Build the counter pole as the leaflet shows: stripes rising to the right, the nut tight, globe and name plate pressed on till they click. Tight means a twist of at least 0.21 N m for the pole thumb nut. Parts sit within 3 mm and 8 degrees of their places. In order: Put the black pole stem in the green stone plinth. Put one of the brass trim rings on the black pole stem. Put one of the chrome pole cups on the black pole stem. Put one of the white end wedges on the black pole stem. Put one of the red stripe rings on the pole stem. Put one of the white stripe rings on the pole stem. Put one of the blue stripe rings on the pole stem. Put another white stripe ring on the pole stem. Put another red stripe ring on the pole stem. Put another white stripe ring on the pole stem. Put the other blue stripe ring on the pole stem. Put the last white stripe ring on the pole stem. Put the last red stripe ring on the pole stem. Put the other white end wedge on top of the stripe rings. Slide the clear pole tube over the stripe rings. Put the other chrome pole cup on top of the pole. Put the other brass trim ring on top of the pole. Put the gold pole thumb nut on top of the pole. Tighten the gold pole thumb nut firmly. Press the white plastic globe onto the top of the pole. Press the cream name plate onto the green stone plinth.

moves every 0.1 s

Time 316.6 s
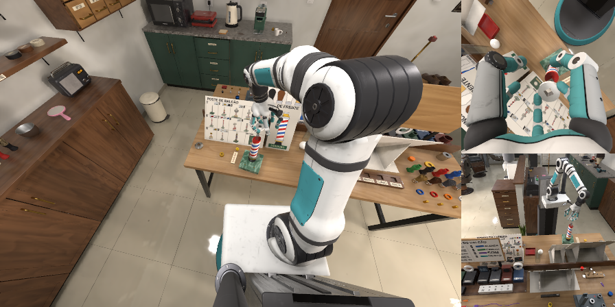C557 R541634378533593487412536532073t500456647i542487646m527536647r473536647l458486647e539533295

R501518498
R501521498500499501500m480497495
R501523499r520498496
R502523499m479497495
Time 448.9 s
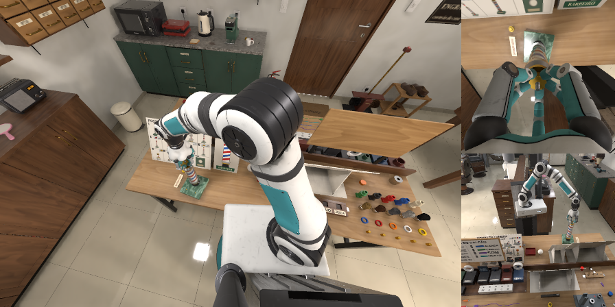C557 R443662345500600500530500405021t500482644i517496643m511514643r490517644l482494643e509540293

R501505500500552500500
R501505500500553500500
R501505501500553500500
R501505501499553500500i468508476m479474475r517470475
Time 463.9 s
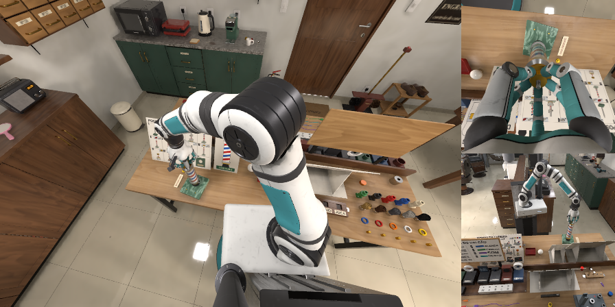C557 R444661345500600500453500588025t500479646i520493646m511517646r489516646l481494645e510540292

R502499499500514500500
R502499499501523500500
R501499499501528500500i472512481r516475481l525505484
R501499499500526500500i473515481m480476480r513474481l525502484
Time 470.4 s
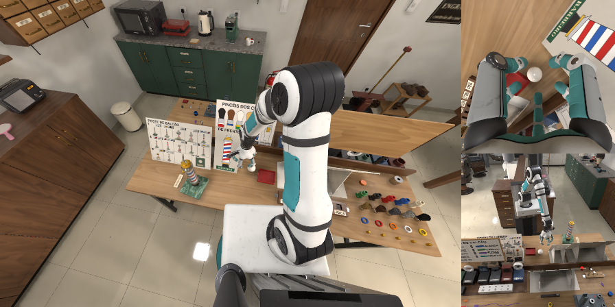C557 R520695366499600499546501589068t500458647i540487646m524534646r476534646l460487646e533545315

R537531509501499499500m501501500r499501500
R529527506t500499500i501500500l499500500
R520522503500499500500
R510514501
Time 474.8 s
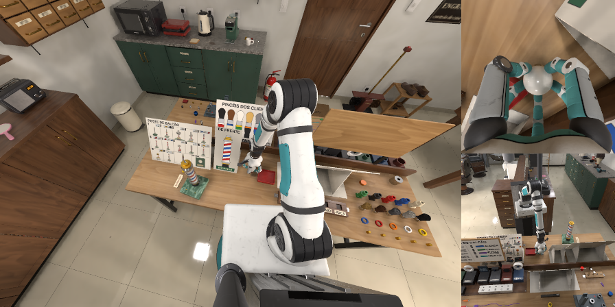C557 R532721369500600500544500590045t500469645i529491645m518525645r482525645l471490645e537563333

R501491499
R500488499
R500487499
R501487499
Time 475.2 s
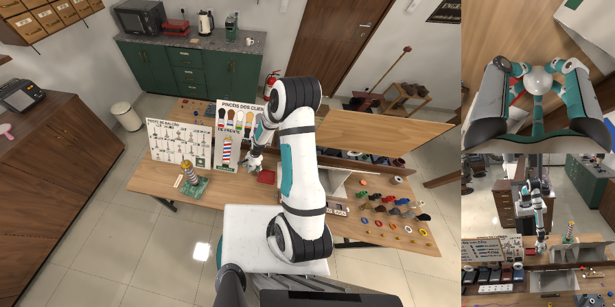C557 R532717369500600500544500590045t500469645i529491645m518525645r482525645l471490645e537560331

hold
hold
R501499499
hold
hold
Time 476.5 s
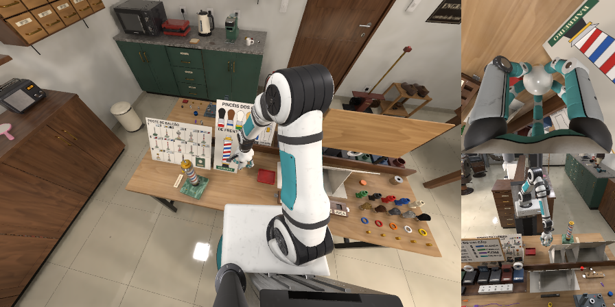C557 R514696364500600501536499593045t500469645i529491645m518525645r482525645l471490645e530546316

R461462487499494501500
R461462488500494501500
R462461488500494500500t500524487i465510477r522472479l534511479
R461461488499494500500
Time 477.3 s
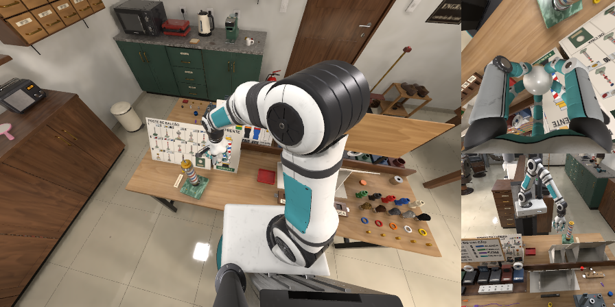C557 R480663355500600501519499598045t500469645i529491645m518525645r482525645l471490645e525534293

R460463488499494500500
R458466488500494501500
R456469487500495501500
R455471486500495500500
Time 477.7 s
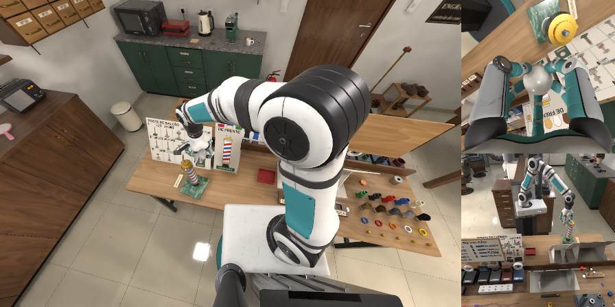C557 R461650350500600501511499599045t500469645i529491645m518525645r482525645l471490645e523533287

R455473486500494500500
R460478488499495501500
R468484490499496501500
R481493494
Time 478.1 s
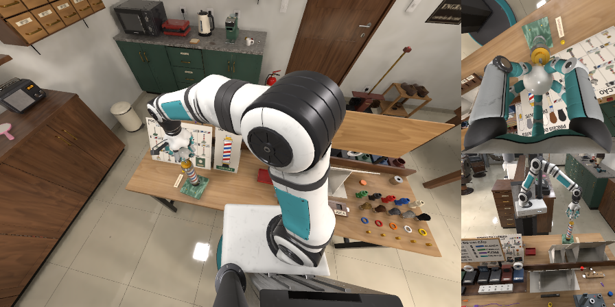C557 R445641345500600500504500600045t500469645i529490645m518525645r482525645l471490645e518535286

R491500496500499500500
R498503498
R500502499
R501501500500500501500
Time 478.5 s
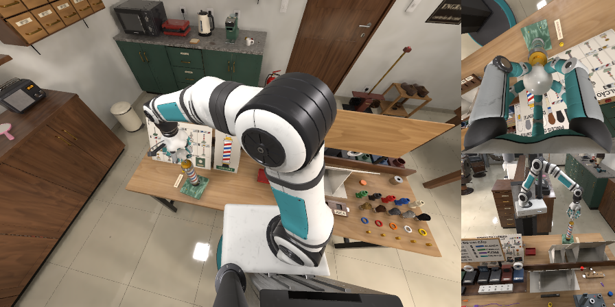C557 R444643345500600500504500600045t500469645i529490645m518525645r482525645l471490645e516536287

hold
R502499499
hold
hold
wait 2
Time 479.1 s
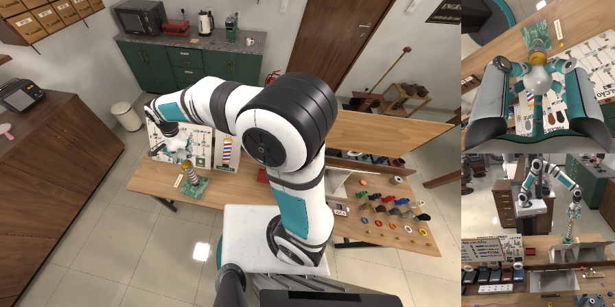C557 R444643345500600500504500600045t500469645i529490645m518525645r482525645l471490645e516536287

R501501499
R501503498
R500504497
R500503498
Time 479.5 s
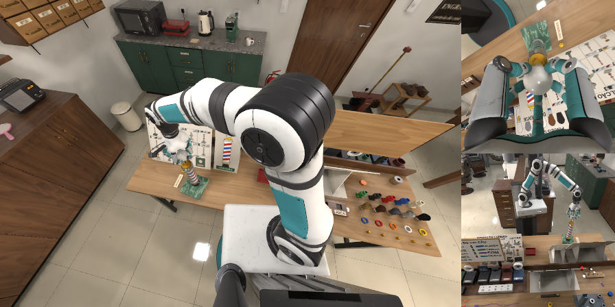C557 R444644344500600500504500600045t500469645i529490645m518525645r482525645l471490645e515536287

R501502499
R501502499
Rt500525487i465511476r522471478l534511478
R501501498
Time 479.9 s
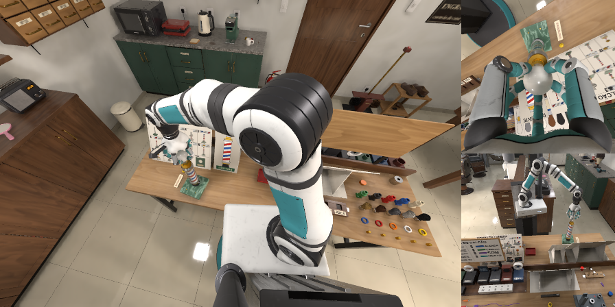C557 R444645344500600500504500600045t500469645i529491645m518525645r482525645l471490645e515536288

R501502498
R502502498t500524487i467511478m480472478r520472479l533511479
R502502499t500522488i469510480m481473480r519473480l532511480
R501502499t500521489i470510482m482475482r518474482l531510482
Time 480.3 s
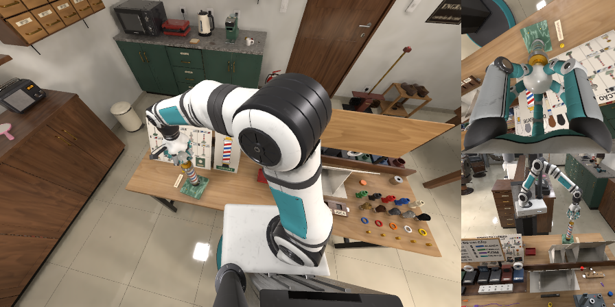C557 R444647344500600500504500600039t500472644i526491645m516522645r484522645l473492645e515536288

R501502500t500520490i471509483m482476483r517475483l529509483
R501502499t500519491i473509484m483477484r516477484l527508484
R501503499t500516492i475508486m485479486r515479486l525508485
R501505499t500514494i478507488m487482488r513482488l522507488
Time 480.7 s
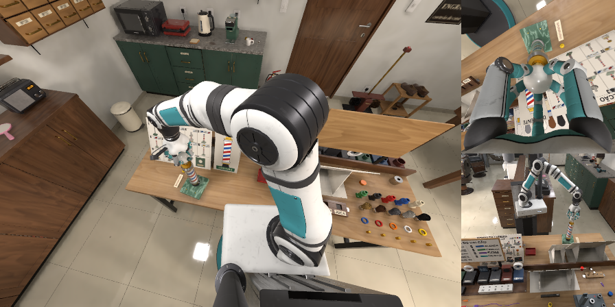C557 R444648344500600500504500600038t500472644i526492645m516522645r484522645l473492645e514537288

R501505499t500513495i480507490m488483490r512483490l520506490
R501506499t500512495i482506491m489485491r511485491l519506491
Rt500511496i483506492m490486492r510486492l517505492
R501506499500500499500t500511496i484505493m490487493r510486493
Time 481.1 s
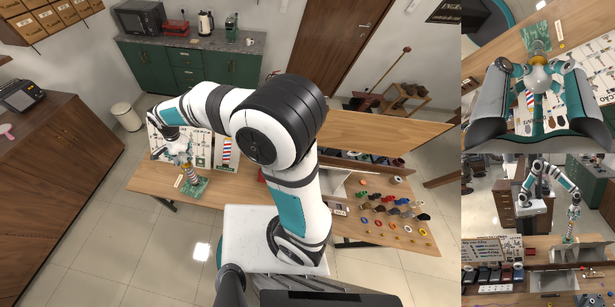C557 R443648345500600500504500600041t500471645i527491645m516523645r483523645l472492646e513537289

Rt500510496i484505493m491487493r510486493l516505493
Ri484505493r510487493
Rt500510496i485505493m491487493r509487493l516504493
R501505499
R501504499t500511495i483505492m490485492r511485492l518505492
R501501499t500513495i481506491m489483491r512483491l520506491
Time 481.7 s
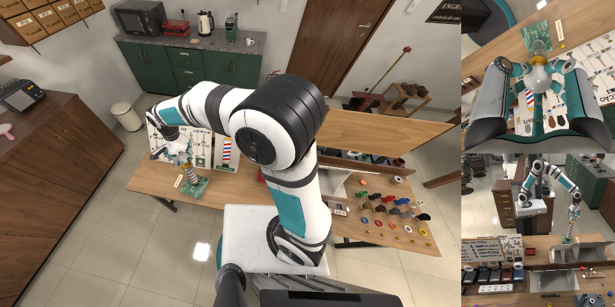C557 R443648345500600500504500600045t500470646i529491646m517525646r482525646l470491646e513537289

R501499499t500514494i479506490m487482490r513482490l522506490
R501497499t500516494i477507489m486480489r514480489l524507489
R502496499t500516493l524507488
Rl523507488
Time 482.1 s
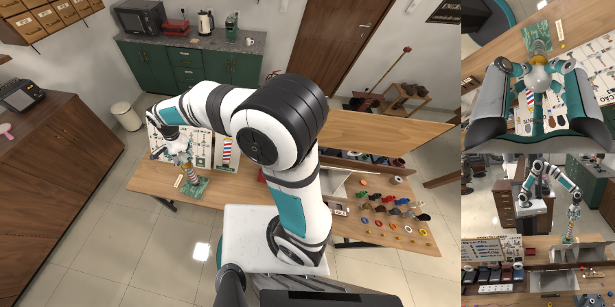C557 R444647344500600500504500600045t500470646i529491646m517525646r482525646l471491646e514537288

Rt500515493i479506489m487481489r513481489l522506489
Rt500514494i480506490m488482490r512482490l521506490
Rt500513495i481506491m488483491r512483491l520506491
R501497498t500510496i485504494m491487494r509487494l515504494
R501498498t500503499i495502498m497496498r503496498l505501498
R501499498t500500499i499500500m500499500r500499500l501500500
Rt500499500i500500499m500500499r500500499l499500500
Ri500500499
Rt500499500i500500499m500500499r500500499l500500499
Rt500497500i502499500m501502500r499502500l498499500
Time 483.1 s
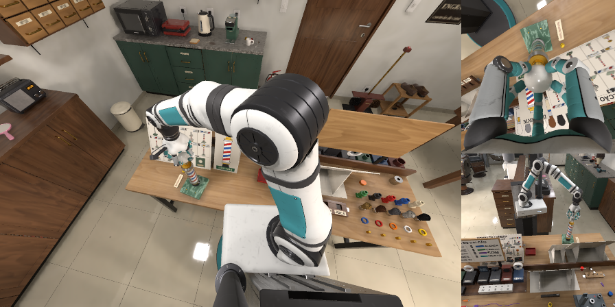C557 R444647344500600500504500600049t500468646i531491646m519527646r481527646l468491647e514537288

Rt500493500i507497500m505506500r496505500l493497499
Rt500492501i509496501m506507500r494507500l492496500
Ri506497500m504505500r496505500l494497500
Ri503499500m502502500r498502500
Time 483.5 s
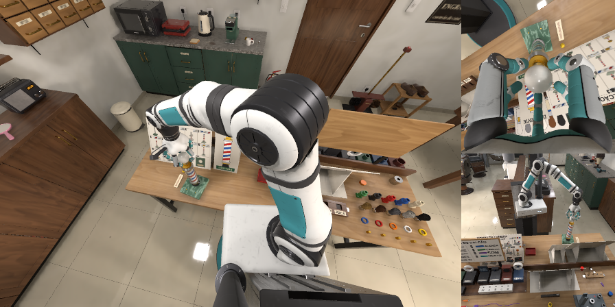C557 R444647344500600500504500600065t500460647i538488647m524533646r476533647l462488647e514537288

Rt500499500i501500500
Rt500498500i502500500m501501500r499501500l499500500
Rt500496500i504499500m502503500r498503500l496499500
R501498499
hold
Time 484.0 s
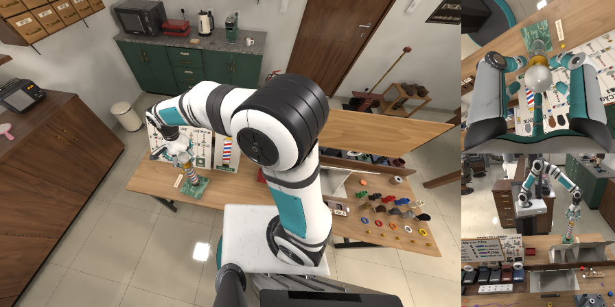C557 R444647344500600500504500600072t500456647i542487646m526536647r474536647l458486647e514537288

Rm501501500r499501500
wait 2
R501492500
R501484500
R497475500
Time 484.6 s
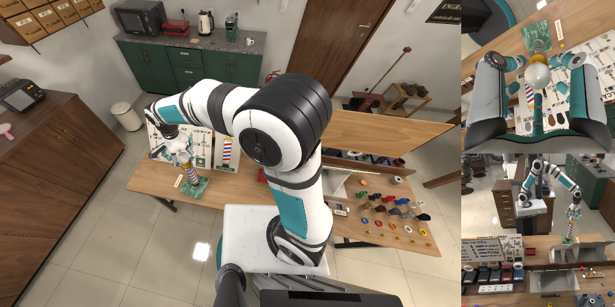C557 R444644344500600500504500600073t500455647i542486646m526536647r474536647l457486647e515536287

R491471499500502500500
R477477499500504500500
R465489499500506500500
R460505500500508500500
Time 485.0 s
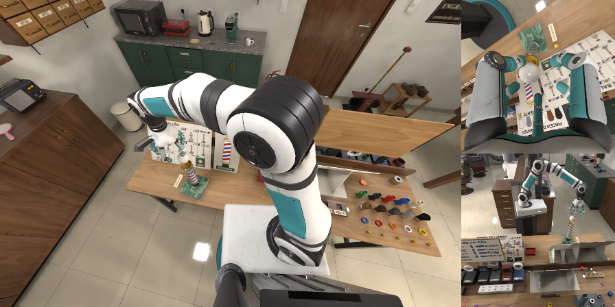C557 R434635345500600500509500600073t500455647i542486646m526536647r474536647l457486647e511538288

R462519500500510500500
R473534499500510501500
R483545498500510501500
R490552499500510501500
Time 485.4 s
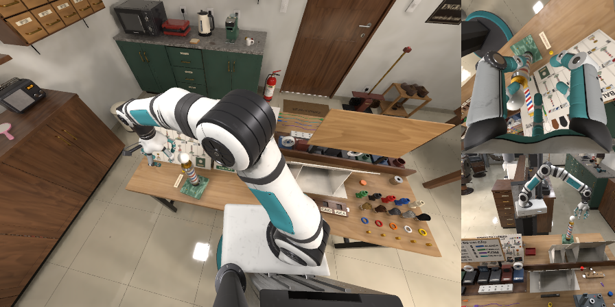C557 R422649344501600500524500597073t500455647i543486646m526536647r474536647l457486647e500546293

R491555500500510501500
R492555500500509501500
R492555499500509501500
R492555499500510501500
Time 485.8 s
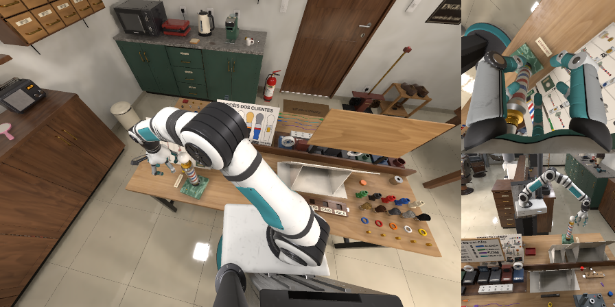C557 R417673345500600499537501593073t500455647i543486646m526536647r474536647l457486647e491556298

R493555499500510501500
R493555499500510501500
R493555499500509501500
R493554499500509501500
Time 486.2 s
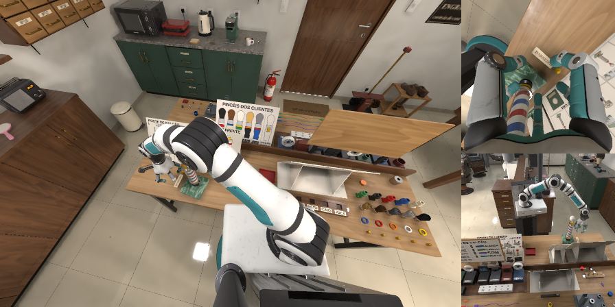C557 R413697344500600498551502586073t500455647i543486646m526536647r474536647l457486647e482571303

R493551499501509501500
R494543499501507501500
R496534499500505501500
R499520499500503501500
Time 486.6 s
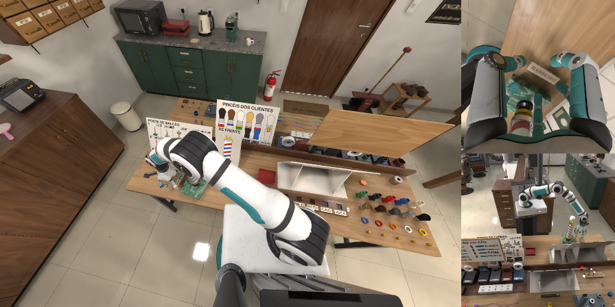C557 R411717344499600498560502580073t500455647i543486646m526536647r474536647l457486647e476585306

R500509499
R501502498
hold
hold
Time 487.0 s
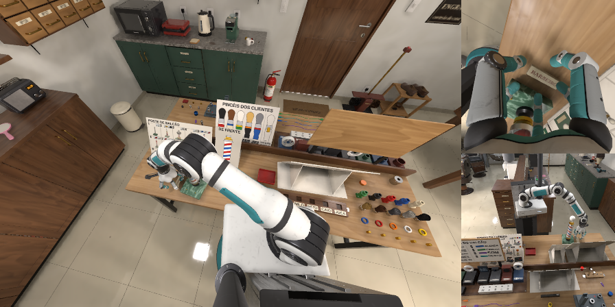C557 R410719344499600499560502580073t500455647i543486646m526536647r474536647l457486647e475586306

hold
hold
R501504499
R501510498
R502516498
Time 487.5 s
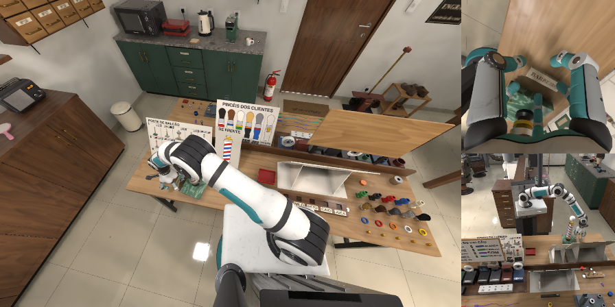C557 R410723344499600499560502580073t500455647i543486646m526536647r474536647l457486647e474588306

R502519498
R501516498
R501511498
R501504499
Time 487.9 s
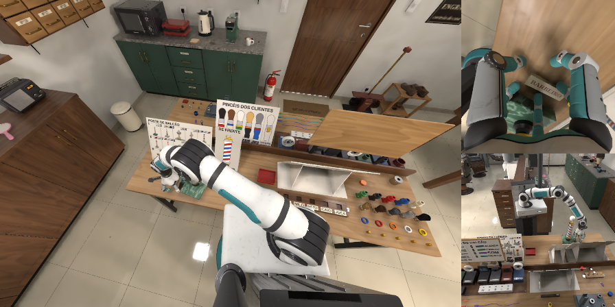C557 R411729344499600499560502580073t500455647i543486646m526536647r474536647l457486647e473593307

hold
Rt500502500i499500500m499499500r501499500l502500500
Rt500505500i496501500m497496500r503496500l505501500
hold
Rt500502500i499500500m499499500r501499500l501501500
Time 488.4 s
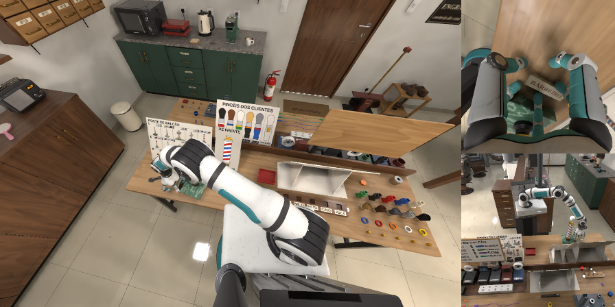C557 R411729344499600499560502580066t500459647i540487646m524534647r476534647l461487647e473593307

Rt500505498i494502498m496495498r504495498l506502498
Rt500501500i498501500m499499500r501499500l501501500
Rt500502500i499500500
R501499500t500503501i498501501m499498501r501498501l502501501
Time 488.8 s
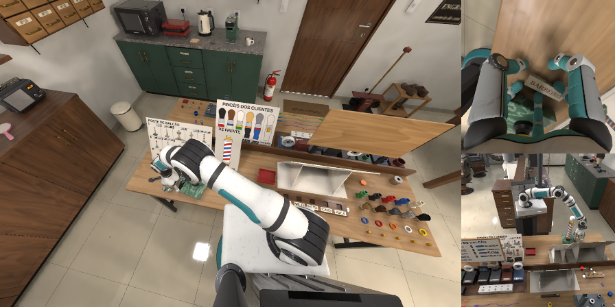C557 R411729344499600499560502580062t500462646i537488646m523532646r477532646l463488646e473593307

R502499500t500505500i495502500m497495500r503495500l505502500
R502499501t500505500i492503500m495493500r505493500l509503500
R502499501t500505500i496501500m497496500r503496500l505501500
Rt500505500i496501500m497496500r500501500l505501500
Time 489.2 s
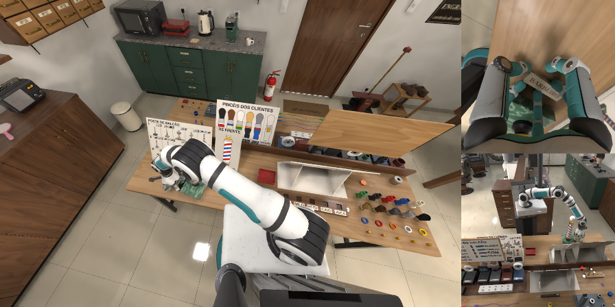C557 R411729344499600499560502580049t500468647i531490646m521526647r480526647l469490647e473593308

Rt500501500i499500500m498499500r502499500l501500500
Rt500502499i495501499m495495498r505495498l506502498
Rt500505497i491503496m492491495r508490495l510503495
Rt500509495i487504494m490488493r510488493l514505493
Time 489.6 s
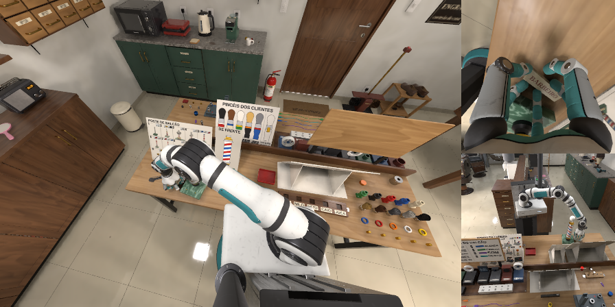C557 R411729344499600499560502580042t500471645i525492644m519522645r481522645l476492644e473593308

R501499499t500508496l510503495
R500499498t500503499i498501499m495497498r505496498l503501499
R498499496t500499501i506498503m500503501r500502501l496498502
R497498494t500498501i508497504m501504502r499503501l495498502
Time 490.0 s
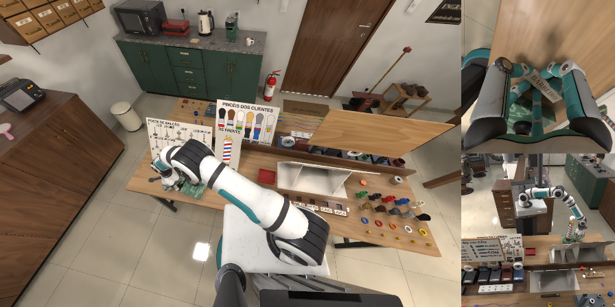C557 R410729343499600499560502580042t500472645i522493643m520521645r480522645l478493643e473594307

R496498493t500498501i507498503l495498502
R497498493t500497500i505498501m500503500r499502500
R498498494t500497500r499502500l497499500
R499498496t500497500i503499500m501503500r499502500l497499500
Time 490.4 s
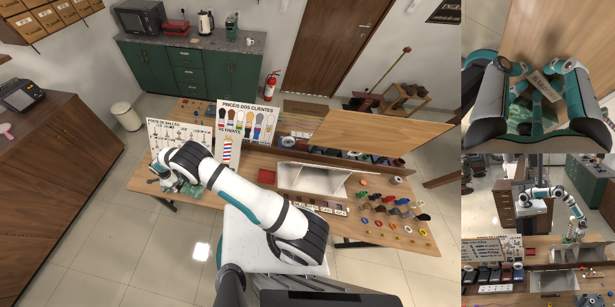C557 R409729341499600499560502580048t500469645i528491644m520525646r479524645l473491644e472594306

Rt500494501i506498501m503505501r497505501l493498501
Rt500491501i510497502m505508501r496508501l489496502
Rt500488501i513496502m506510501r494511501l486496502
Rt500488500i514496501m506511500r494512500l486495501
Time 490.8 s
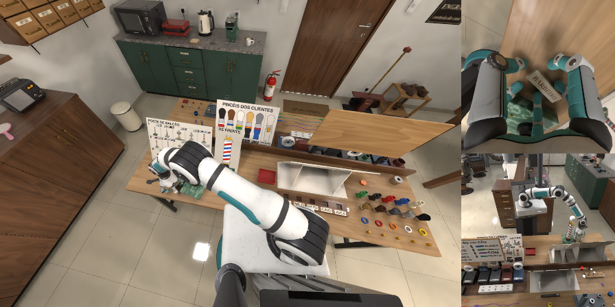C557 R409729341499600499560502580068t500458647i538487646m526533647r474533646l462488646e472594306

Rt500491500i511497500l489497500
Ri507498500m503505500r497505500
Rl497499500
R501497499i501500500m500501500r500500501
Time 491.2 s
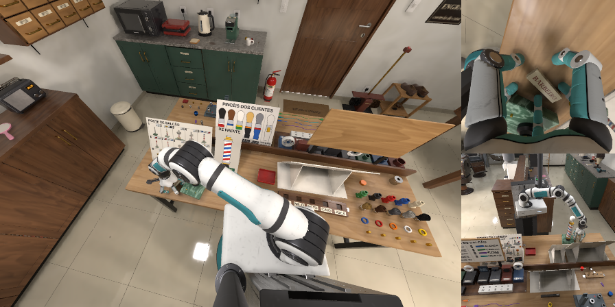C557 R409729341499600499560502580082t500451646i547485646m529539647r471540646l453485646e472594306

R501495500
R502492501m499500500
R504488503t500504499i495501499m496495499r503496499l505502499
R504484503t500501500i499500500m499499500r501499499l501500500
